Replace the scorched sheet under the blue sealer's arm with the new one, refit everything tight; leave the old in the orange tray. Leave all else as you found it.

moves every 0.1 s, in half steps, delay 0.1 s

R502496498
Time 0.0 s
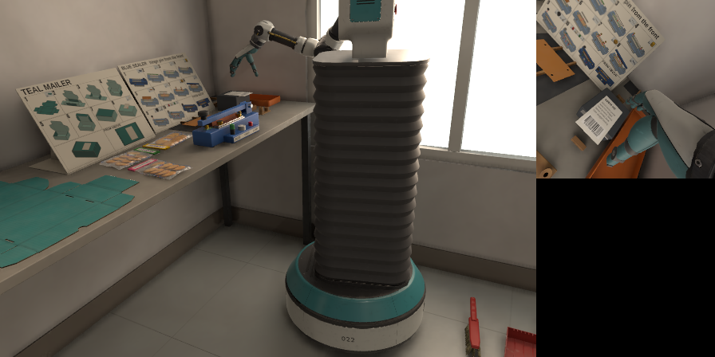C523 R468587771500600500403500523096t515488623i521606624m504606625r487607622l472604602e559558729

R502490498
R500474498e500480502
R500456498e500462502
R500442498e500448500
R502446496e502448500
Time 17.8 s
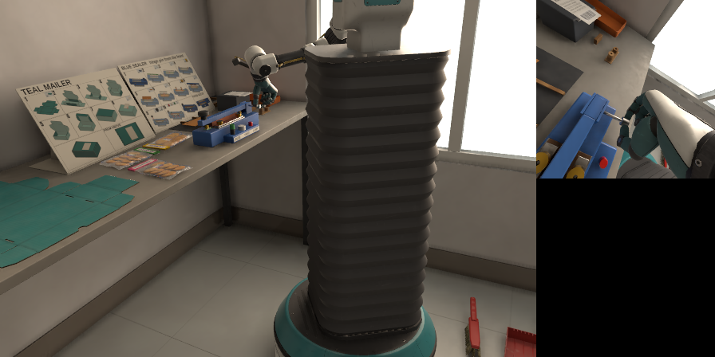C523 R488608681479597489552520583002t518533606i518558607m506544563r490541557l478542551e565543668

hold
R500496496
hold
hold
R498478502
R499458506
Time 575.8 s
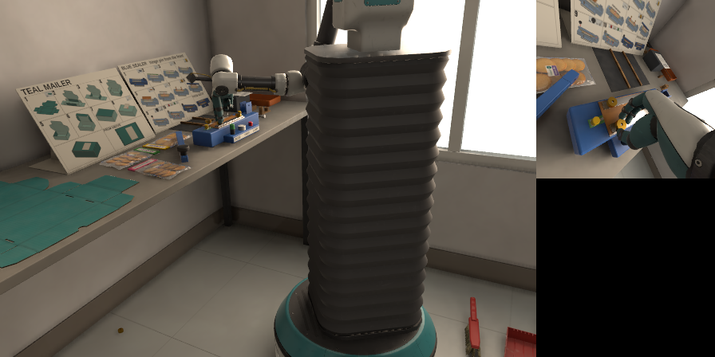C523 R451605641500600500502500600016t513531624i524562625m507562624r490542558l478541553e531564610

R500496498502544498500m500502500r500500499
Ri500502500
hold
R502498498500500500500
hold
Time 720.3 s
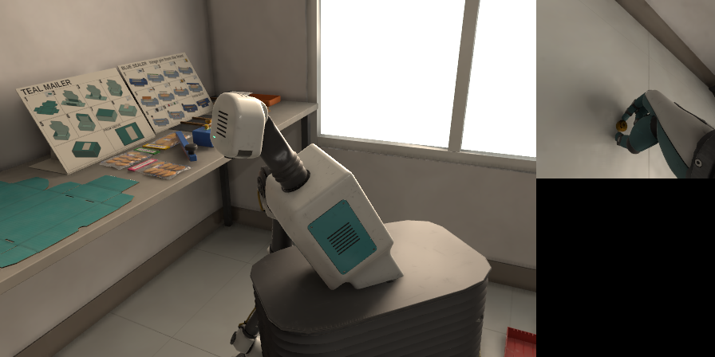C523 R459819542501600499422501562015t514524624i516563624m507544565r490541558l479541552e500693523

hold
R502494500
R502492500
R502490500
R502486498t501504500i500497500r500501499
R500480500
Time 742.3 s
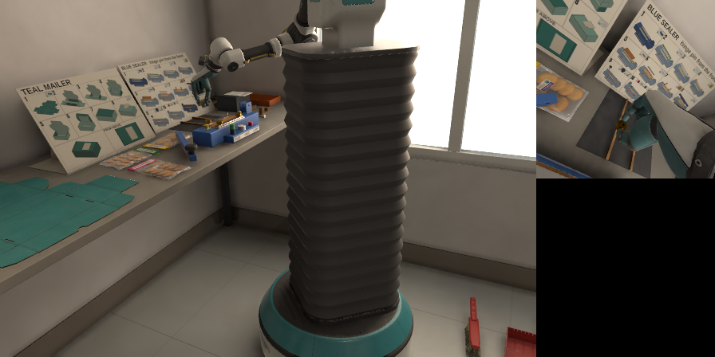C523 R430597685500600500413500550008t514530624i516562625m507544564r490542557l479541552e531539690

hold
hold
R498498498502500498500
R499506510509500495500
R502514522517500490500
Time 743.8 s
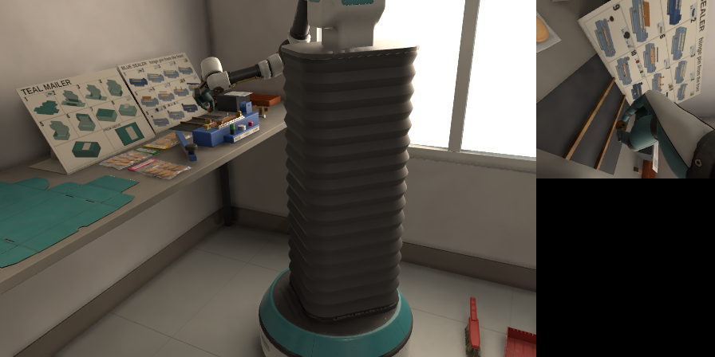C523 R433610704528584546414501552008t514530624i516562625m507544564r490542557l479541552e520556668

R501520516521500488500
R501520514521500488500
R501520514521500488500t501504500i500498500
R501520514521500490500t501502500
R501518510515500491500t500499502i499502502m499499510r500498509l500498508
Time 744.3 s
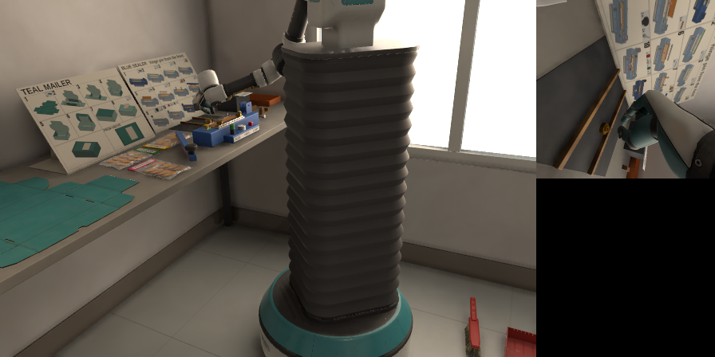C523 R433615709537571560415500552000t515537623i516557624m507544564r490542557l479541552e513558660

R502518504509498495500t500500502i500500502
R502516500t500501501i500499501l500499506
R502512500502500500500t500504500i500495500
R500504500t500505500i500494500
hold
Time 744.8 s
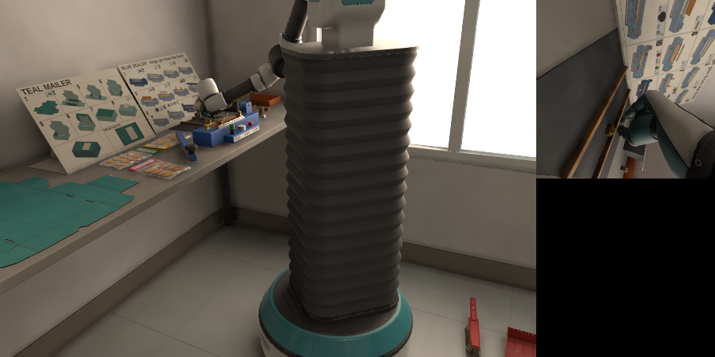C523 R433619710538568563414500552000t515539624i516555626m506543574r490540566l478539559e510558657

Rt500504500i501496499
Rt500503499i501494498
Rt501508497i502490497m500500497r500500497l501500498
hold
Rm501500497r500500497l501500497
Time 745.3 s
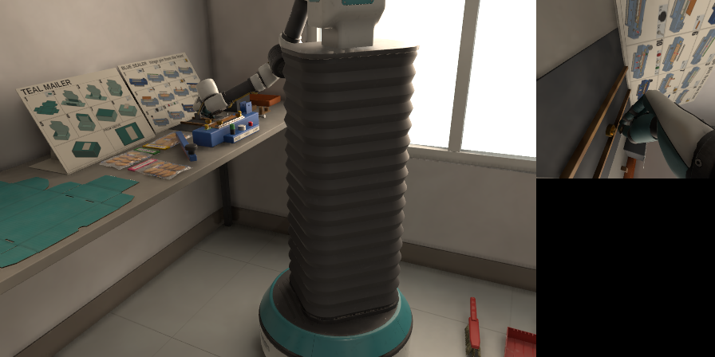C523 R433619710538568563414500552000t515541624i517551626m506543572r490540564l479539558e510558657

R502496500m501500497r500500497l501500497
Rm500500497r500500497
Rm500500497r500500497l500500498
Rm500500497r500500497l500501498
Rm500500497r500501498
Rr500501498l500501498
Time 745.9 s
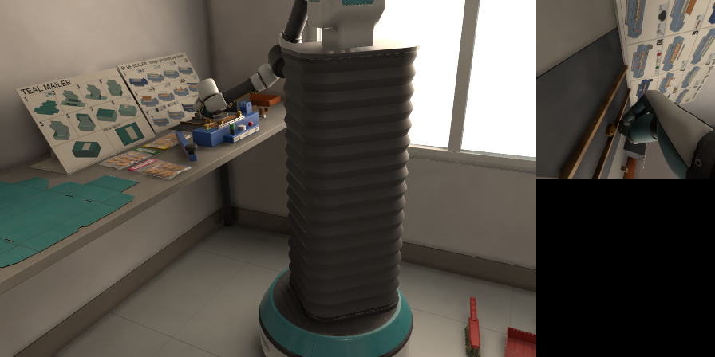C523 R433619710538568563414500552000t515540624i517550625m506543566r490540559l479540554e511558658

R500494498t500506498i500495498r500501500l500500499
R500490498t500497499i499505500m500500503r500500502l500500502
Rt500487500i498515500m500500506r500499504l500499506
Rt500484500i498518500m500499507r500500503
R504496496500502500500m500500505r500500502
R507496493502506498500r500500502l500500502
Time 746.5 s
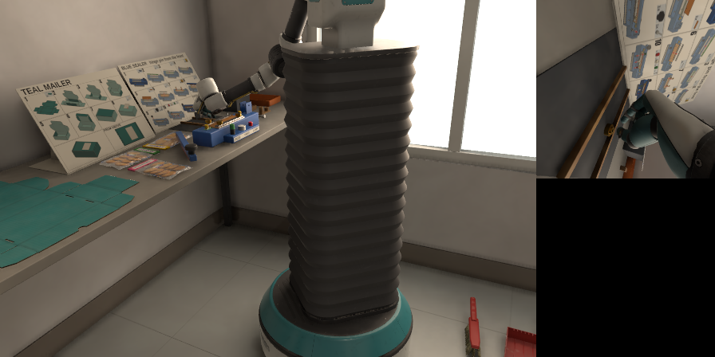C523 R433619710538568563414500552011t515528624i515565625m506543572r490540562l478539558e511558658

R509498487504510498500i500503500m500501502r500500502
R509498485506512497500r500500502
R511500487504512496500r500500502
R511502489504510496500l501500500
R507506491
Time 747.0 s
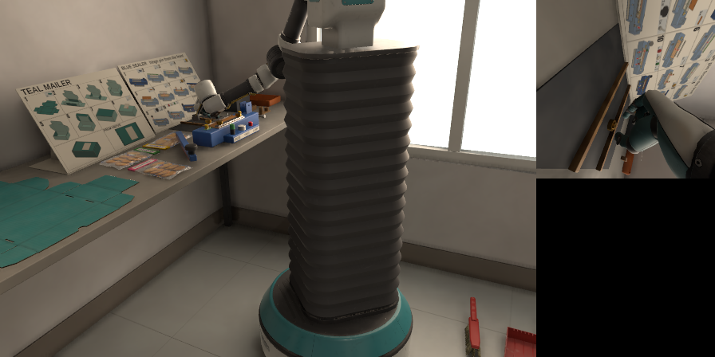C523 R435619708545565561419500559018t515524624i515570625m506544575r490540565l478539560e508558654

R505512494
R502512498500502500500
R502512498
R500510498
R500508498
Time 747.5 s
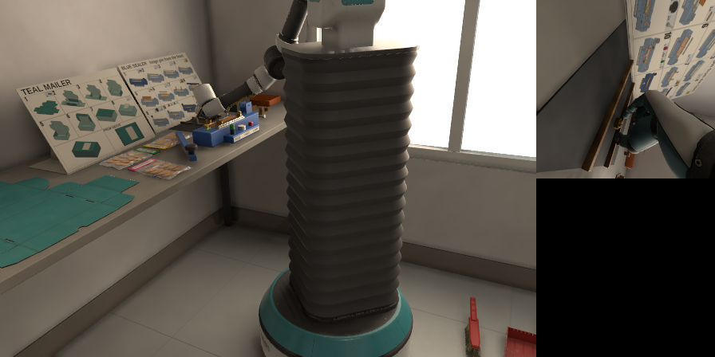C523 R436622707547564561421501561018t515524624i515570625m506544575r490540566l479539560e506558652

hold
hold
R502496500
hold
hold
R500498498
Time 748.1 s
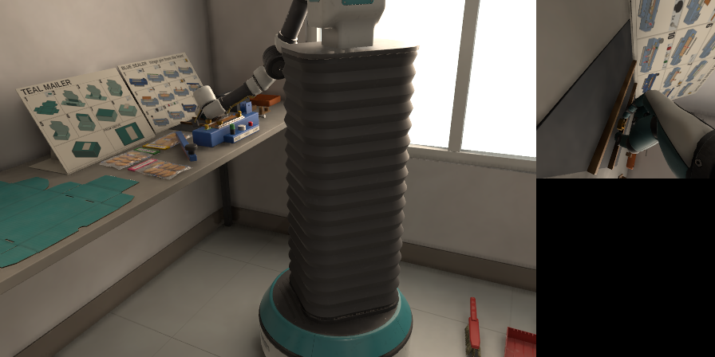C523 R436623707547564561421501561018t515524624i515570625m506544575r490540566l479539560e506558652

R500500496t500504500i500495500
hold
R502500496t500504500i500494500
Rt501504500i501493500
hold
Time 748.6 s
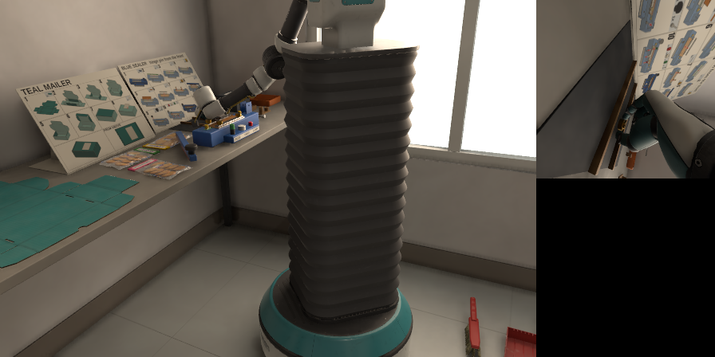C523 R436624707547564561421500561012t514528624i515566626m506544575r490540566l479539560e505558651

Rt500504500i501492499
R502500498500500500500t500504500i501491499
Rt501500500i501496499
Rt501504499i501493498m500500499l500500499
R504500498t501509497i502489496m500500497r500500497l500500497
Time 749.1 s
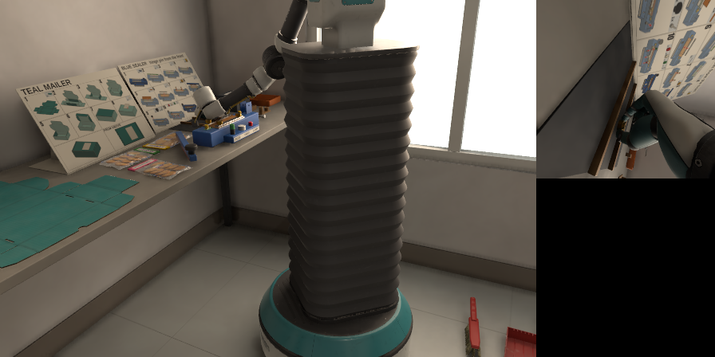C523 R436623707547564561421500561009t515529624i515563626m506544575r490540566l479539559e505558651

Rt501511497i502488496
R504496498i502489497m500500497r500500497
R502494498t501507498i501492498m500500497r500500497l501501498
R502490498t501505499i501494499m500500497l501501498
R502488498496500502500t500503499i500497499m500500497r500500497l500500498
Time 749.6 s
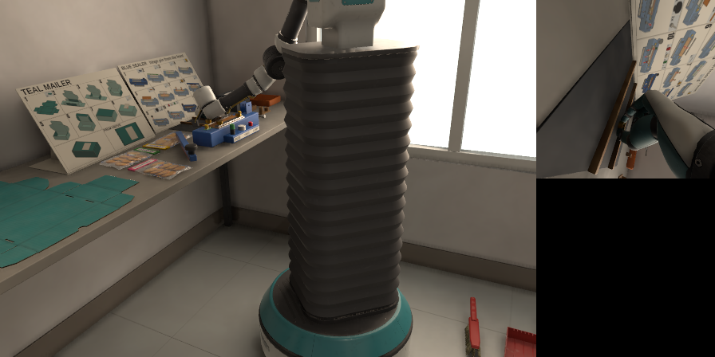C523 R436623707547564561421500561005t515531624i516559625m507544570r490540562l479540556e506558652

R502484498491500507500m500500497r500501498l500500498
R502486498485500513500t500503499l500500499
R500488498480500516500m500500499
R500492496476500518500
R500492498474500520500
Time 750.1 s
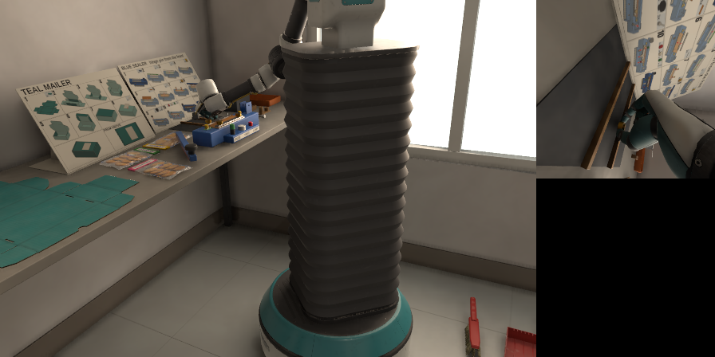C523 R436621706539576551420500561006t515530624i516560625m507544567r491541559l479540554e513559658

R500492496472500520500
R498492498472500520500t501504499m500500501r499501501l500500501
R500492498472500522500
R500494498472500522500
R500494496472500522500
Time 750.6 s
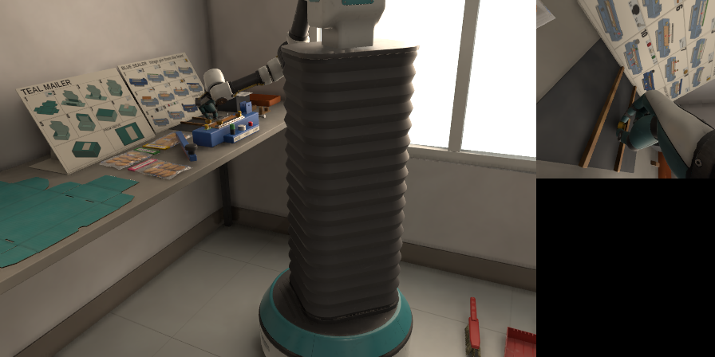C523 R435621705524592531420500560006t515531624i516560625m507544568r490541560l478540555e522556669

R500494496472500520500
R500494498472500520500
R500494498472500522500
R500494498472500522500
R500494498472500522500t499501500i500497499
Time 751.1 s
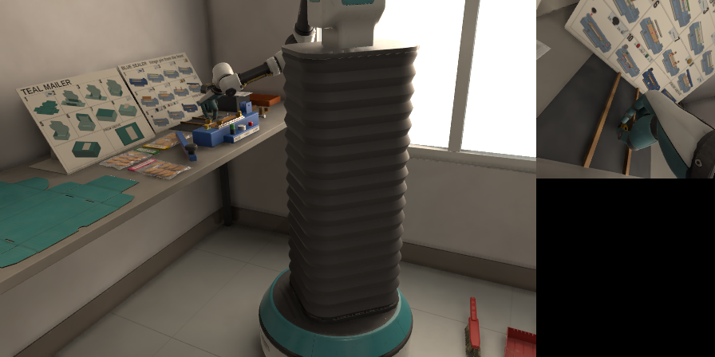C523 R434621704506599508420500560002t516534623i516557624m507544568r490541560l478540555e529549680

R500494498472500522500
R500496496472500522500t499500501i500499501m499499506r500499506l501499505
R500498498474500520500t500501501
R500500498474500520500t500502501i500499501
R500498498474500520500t500503501i500496501l500500501
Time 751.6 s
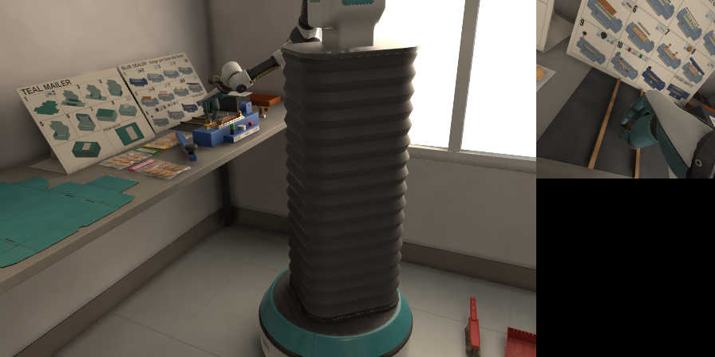C523 R434621703488598485420500560000t515534624i516556625m506543574r490540566l479539560e534543688

R500498498474500520500t500504500
R500498498478500518500t500505500i501495500
R500500498481502514500t500505500
R500500498485500511500t500504500
R502502498t500501499i500498499
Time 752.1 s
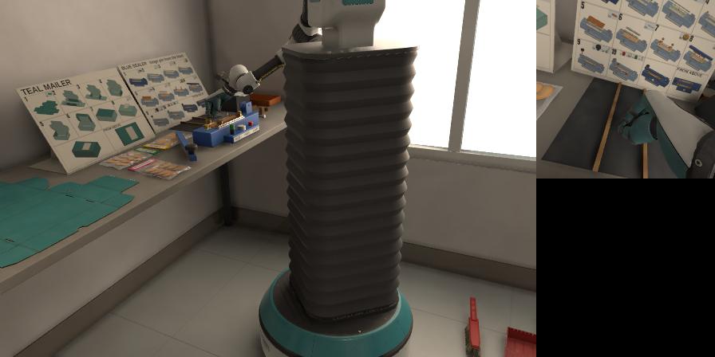C523 R433621702475591467420500561000t515539625i517551625m506543574r490540566l479539560e536541690

R502502496t501506498i501494498m501500499r500500499l500500499
R500502496t501508498m501500497r500500497l500500497
R500500498t500508498i500497499
R502500500t500506499i500498500
Rt500504499i499500500l501500500
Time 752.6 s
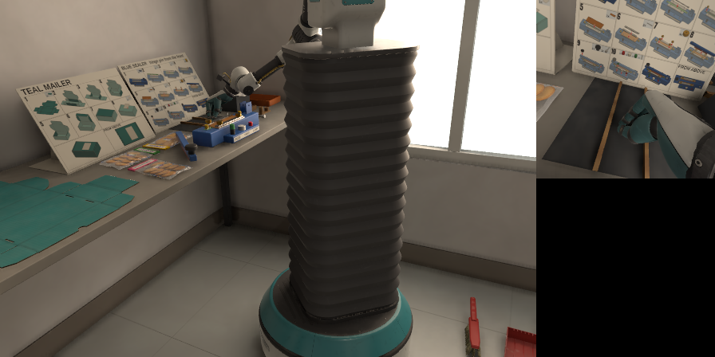C523 R433622702474591466420500560000t515539625i517550625m507543571r490540563l478539557e536541690

R502498500t501509498i501494498
R502498500t501509497i501492497m500500498r500501498l501501498
R504498500t501509497m500500497r500500497
Rt501508497m500500497r500500497
R502496500t501508497m500500497r500500497l500500498
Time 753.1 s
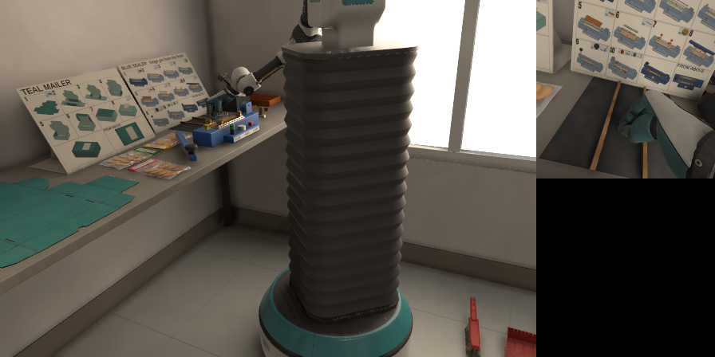C523 R434623703474591466420500560000t515541624i517551625m507543568r490541561l479540555e536541690

R502496500m500500497l500500498
R504498500r500501498l500501498
R504498500m500501498
Rr500501499l500501499
Rr500501499
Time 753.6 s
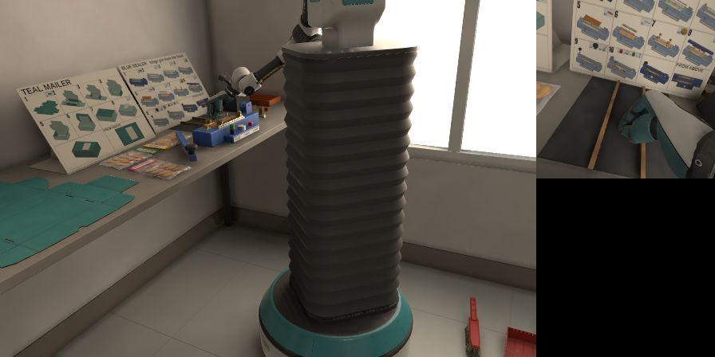C523 R434623704474590466420500560000t515541624i517551625m507544565r490542558l478541552e536541690

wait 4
R500498496
hold
hold
R500486496
R500476496
R500468496502500498500t501501499i500499499m500500502r500500501l501499501
R500470498506496497500t501490501i499511501m500500506r500500504l500499502
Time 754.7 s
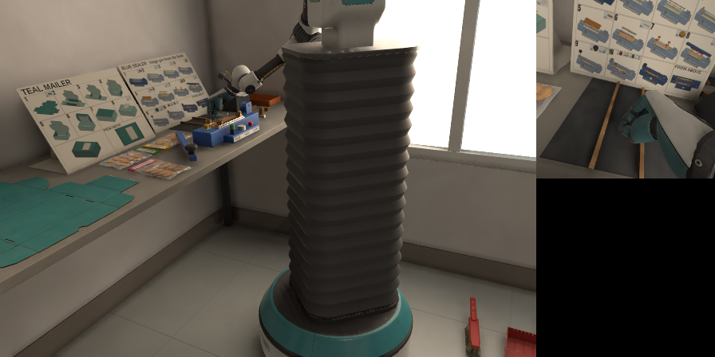C523 R434620704475591467420500560000t514541624i517551625m507544565r490542558l478541552e537538692

R502474498513492491500t500482500i498520500r500499504l500499504
R502478500519486486500t500482500m499500506r500497504l500499503
R504480502528482482500m499500502r500498504
R504480502532480481500t500495500i500505500m500500502r500499504l500500502
R504480502532480481500m500500502
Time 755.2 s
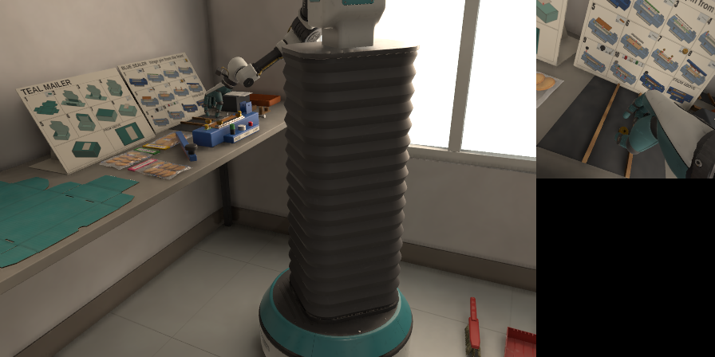C523 R436615705489598482414500550021t515522624i515571626m506544572r490540564l478540556e535533696

R504482500532480483500
R504486500525484488500l501500502
R502490500517488492500
R502492500509494495500
R500494498504498498500l500499501
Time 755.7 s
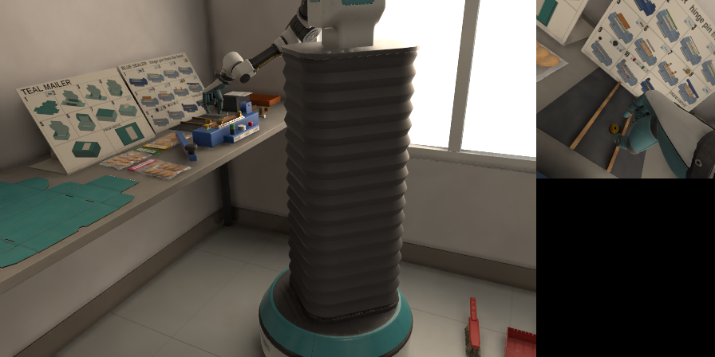C523 R437612706500600499408500539022t515521624i515572626m506544574r490540566l479540559e534532697

hold
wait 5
Rt500499500i499501500
Rt500492501i499510501
Rt500480502i499522501
Rt500472499i500529498
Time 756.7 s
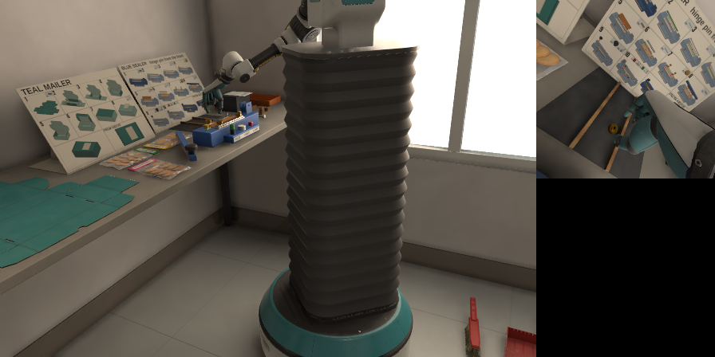C523 R437612706500600500408500540029t515517625i514578626m506544574r490540566l478539560e534532697

Rt501475497i501523497
hold
hold
hold
Rt500499500
hold
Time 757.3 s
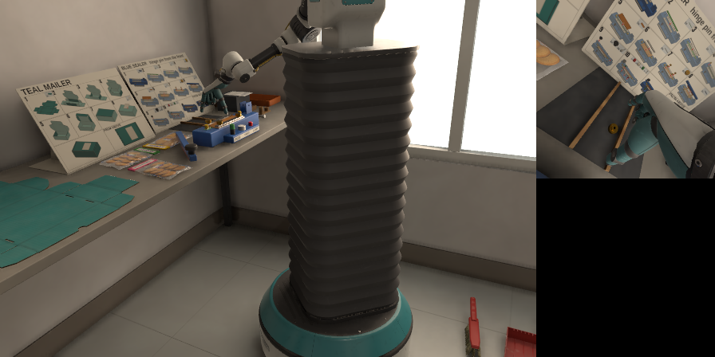C523 R437612706500600500408500540071t515488623i515606624m506544574r490540566l478539560e534532697

hold
Rt500514502i500492502
Rt500511501i500489501
Rt500512500i500488501
Rt500508496i500488494
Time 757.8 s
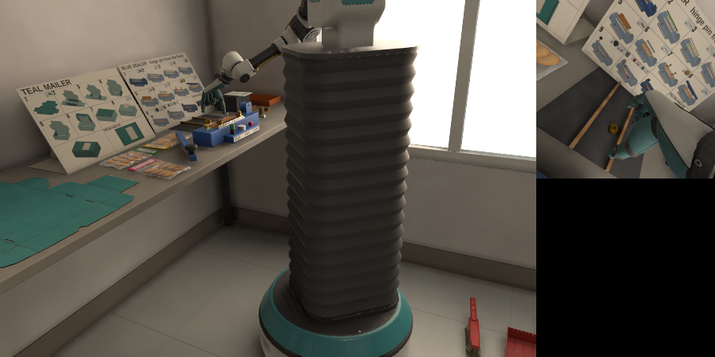C523 R437612706500600500408500540054t516500624i515594625m506544574r490540566l478539560e534532697

Rt500510491i500487487
Rt500513483i501487483
Ri501490488
Rt500511490i501491494
Rt499501499i499500500
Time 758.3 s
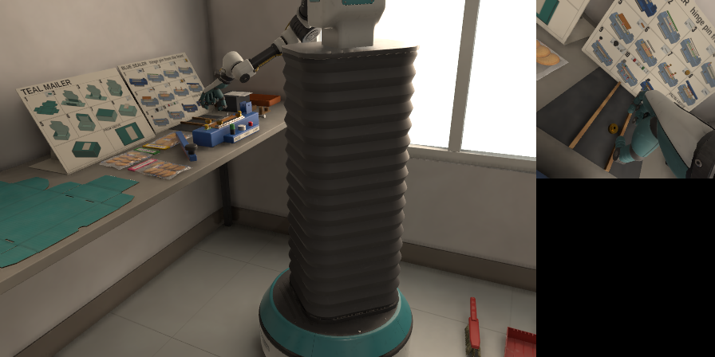C523 R437612706500600500408500540028t516516607i516575608m506544574r490540566l478539560e534532697

Rt500501499i500497500
Rt501504500i501497500
Rt501502499i501497499
Rt501504498i501496498m500499498r500501498l500501498
Rt500500499i500499499m500499500r500501500l501500500
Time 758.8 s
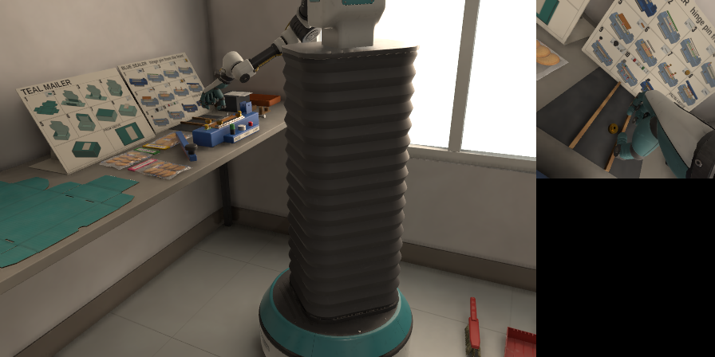C523 R437612706500600500408500540021t517521606i517570607m506543573r490540565l479539559e534532697

Rt500501499i500497499m500500499r500500499l501500499
Rt500500501i500501501m500500501r500500501l500500501
R500502498500502500500t500501500i500499500
R502512500500506500500t500501501i500502501m500500501
R502522500500512500500t500501500
R502526500500514500500
R502526500500514500500
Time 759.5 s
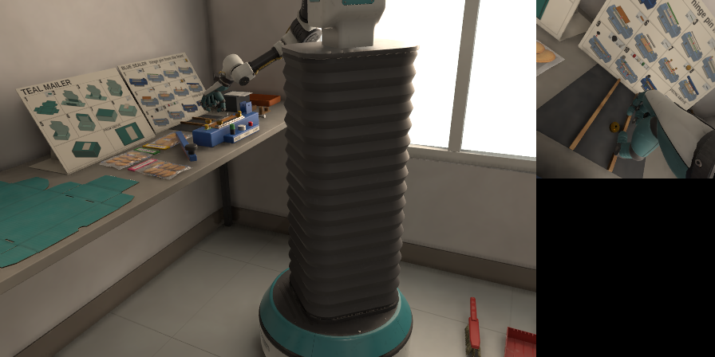C523 R437617707500600500411500546020t517522607i517571608m506543574r490540566l478539560e534537693

R502526500500512500500
R500528500500510500500
R500528500
R500524498
R500518498
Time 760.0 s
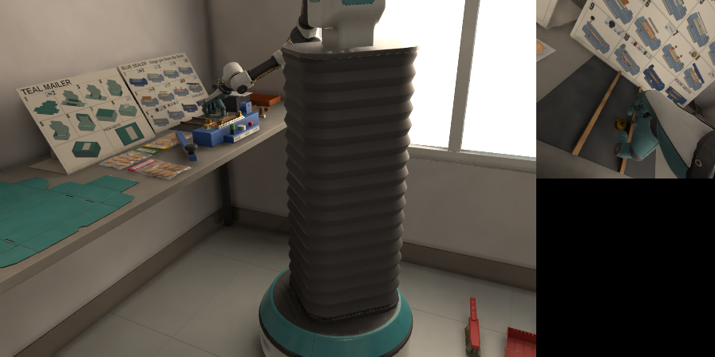C523 R438624707500600499414500552020t517522606i517571608m506544574r490540566l478539560e533544687

R500514498502500500500
R500510498
R500508496
R500502498
hold
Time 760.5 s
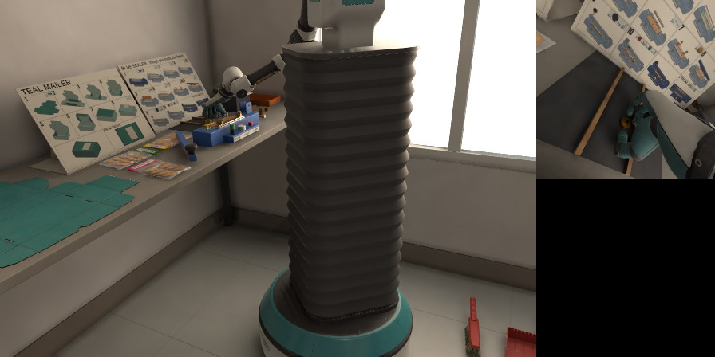C523 R438627707500600500414500552020t517522606i517571608m506544574r490540566l478539560e532547684

hold
Rt501505500i500495500
hold
Ri500495500
Rt500502500i501495500
Rt500501500i501495500
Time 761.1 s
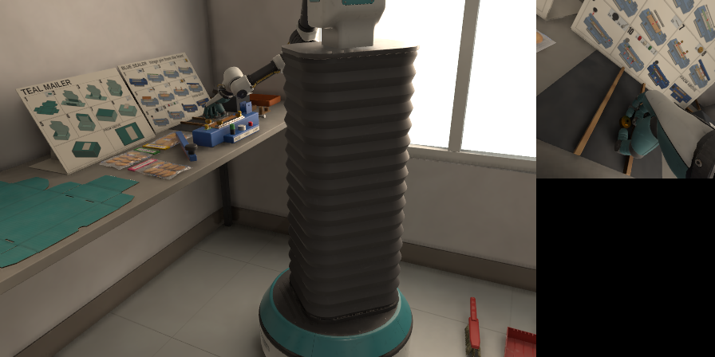C523 R438627707500600500414500552012t517527606i517566608m506543574r490540566l478539560e532546684

Rt500502500i501495500
Rt500503500i500495500
Rt500500499i500499500
Rt500501499i500498498m500500499r500500499l501500499
Rt501503498i501496497m500500497r500500497l501500497
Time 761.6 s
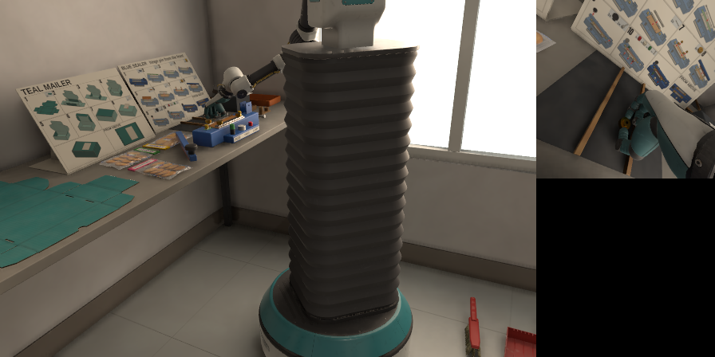C523 R437627707500600500414500552010t517528606i518562608m506543574r490540566l478539560e532546684

Rt500503499
Rt500503499m500500497r500500497
Ri500495499m500500497r500500497l500500498
Rm500500497l500500498
Ri501495498m500500497r500500497l500500498
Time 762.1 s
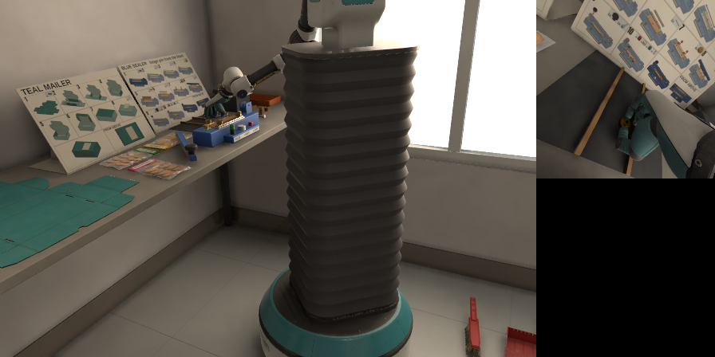C523 R437627707500600500414500552008t518530606i518562608m506544569r490540561l479540556e532546684

R500494498m500500497l500501498
R500492498
R500488498m500501498r500501498l500501498
R500490498
hold
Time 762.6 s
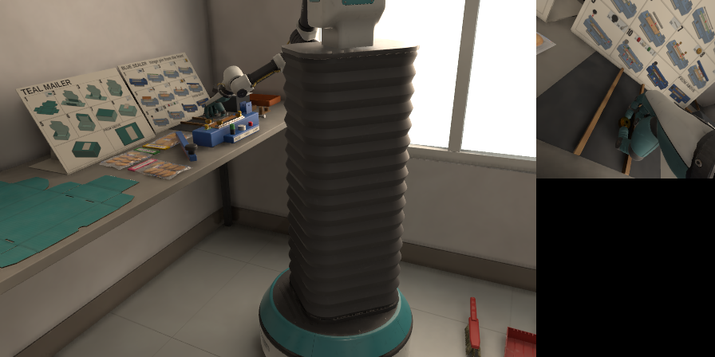C523 R437626707500600500414500552008t518530606i518562608m506544565r490541558l478541553e533546685

R500496498m500500499r499501499
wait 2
R498496498504500496500
R498494500511500493500
R498492500519502490500
R498492500523502486500
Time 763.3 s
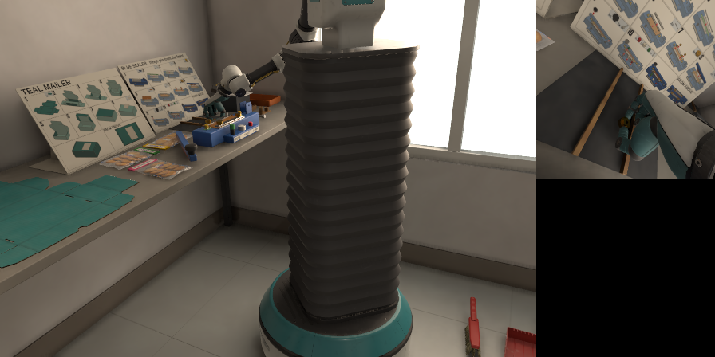C523 R437625708504600507415500552008t518530606i518562608m506544564r490542557l478541552e532547683

R496492500526500484500
R496492500528500482500
R496494502528502482500
R496494502528502482500
R496496502528502484500
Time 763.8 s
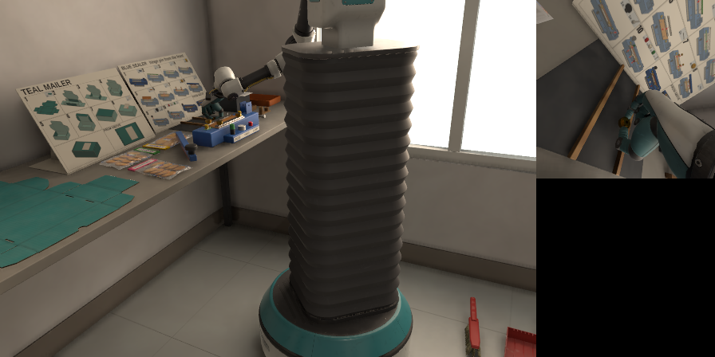C523 R437624709519594529415501553008t518530606i518562608m506544564r490542557l478541552e526553675

R498496500528500484500
R498496500528500482500
R496494502528500482500
R496496502528502484500
R498498502528502484500
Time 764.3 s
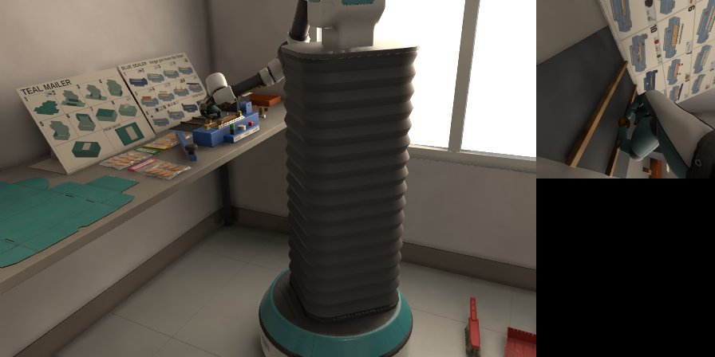C523 R437623711531581549416500554008t518530606i518562608m506544564r490542557l478541552e518557665

R498498500528502482500
R498498500526500484500
R498498502521500488500
R500498502515500489500
R500498502509500495500
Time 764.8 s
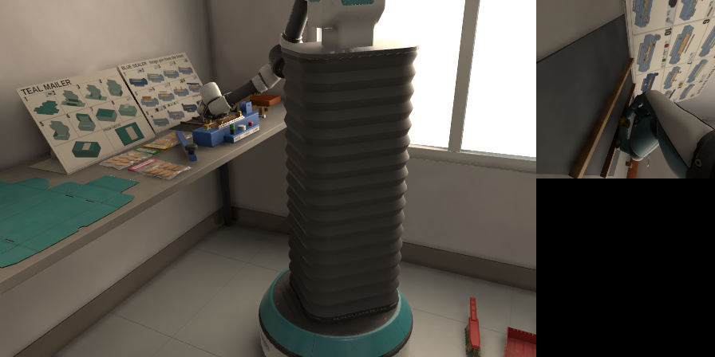C523 R436623712541566563416500554008t518530606i518562608m506544564r490542557l478541552e510558657

R502502500504500498500
R504504500
R502502498
R500500496
hold
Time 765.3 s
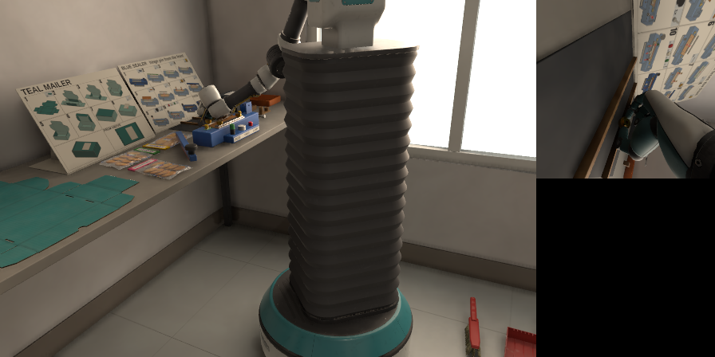C523 R437624713542564564416500554008t518530606i518562608m506544564r490542557l478541552e509558656

R499498494
hold
R499498494
R498498496
R498500496
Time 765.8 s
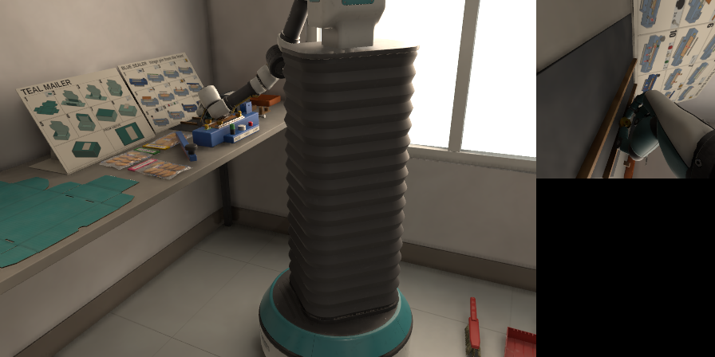C523 R436624712542564564416500554008t518530606i518562608m506544564r490542557l478541552e508558655

R498498496
R499498494
hold
R499500494t499501499i501494497r500501500
R499500494
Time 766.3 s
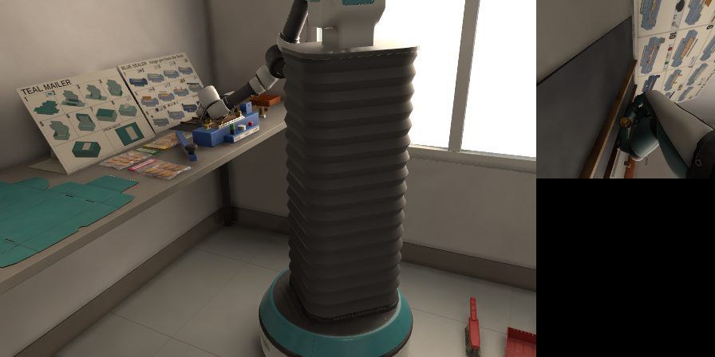C523 R436624711542564564416500554008t518530606i518562608m506544564r490542557l478541552e508558655

R499500494
hold
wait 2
R499500494
R497500492
R497500490
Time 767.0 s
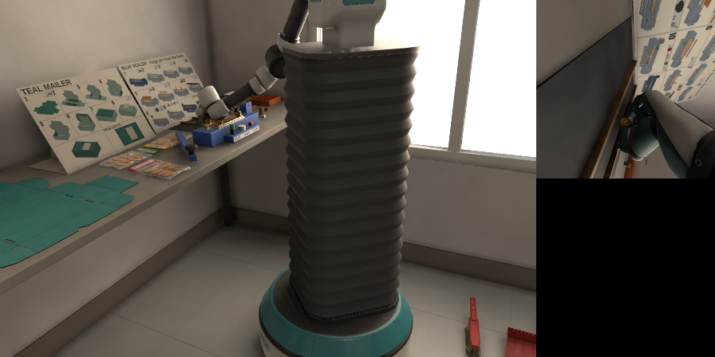C523 R435624711541564564416500554008t517530607i518562608m506544564r490542557l478541552e507558654

R497500490
R497500490
R497500492
R497502492
R497502492
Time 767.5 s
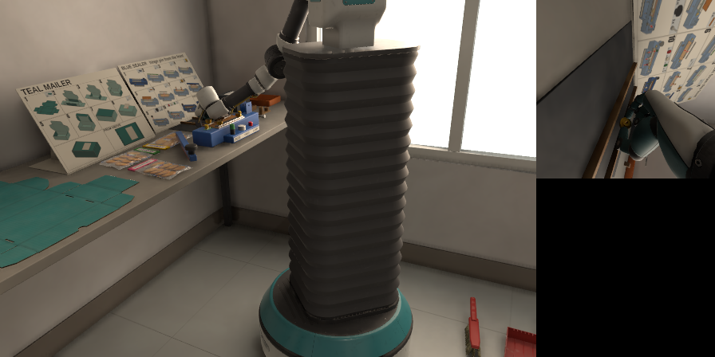C523 R435624710542564564416500554008t517530607i518562608m506544564r490542557l478541552e506558653

R495502489
hold
R497502490
hold
hold
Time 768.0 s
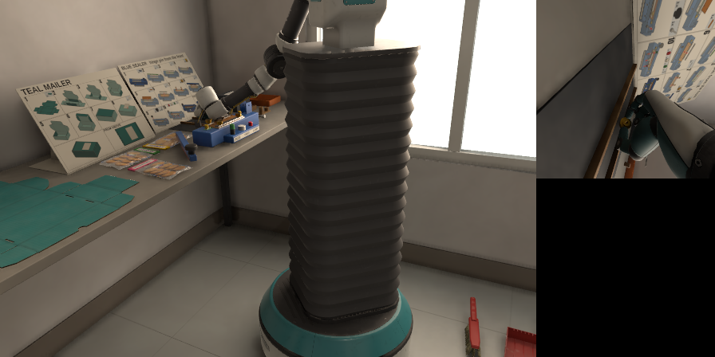C523 R434624709541564564416499554008t517530607i518562608m506544564r490542557l478541552e505558653

hold
R501498494
R500494496500500498500
R504492500504500496500
R507492509509500495500
R511496513511500493500
